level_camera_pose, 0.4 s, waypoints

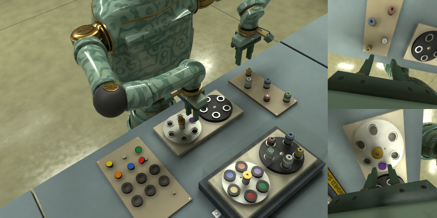R 33 846 726, 0 100 0, -59 0 81, 30. L 248 779 944, 0 100 0, -81 0 -59, 47. Camera 1764, -6 74 67, 100 8 0
R508712431500600500441500581030 L562695486500600500419500441047

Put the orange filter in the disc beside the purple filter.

R499703424500600500441500581030 L562695486500600500420500440047
